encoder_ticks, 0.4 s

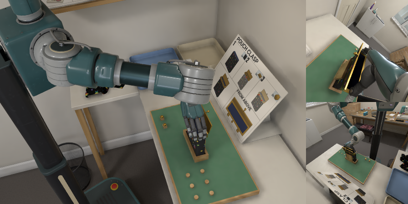R joints 80 45 -118 100 -110 94 -6, 430 -275 178, 0 1 -100, -36 -93 -1, 96, tips 15 -35 107, 21 124 111, 4 124 112, -13 122 112, -28 117 93. Torso joints 906. Base. Camera -58 -823 1066, 34 61 -72, 82 -57 -9
2954,2564,709,3188,793,3114,1976,96,15,-35,107,21,124,111,4,124,112,-13,122,112,-28,117,93,906,0,0,2048

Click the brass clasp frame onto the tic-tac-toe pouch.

2957,2564,709,3190,795,3120,1975,96,15,-33,109,21,120,113,4,124,112,-13,121,113,-29,117,92,906,0,0,2048
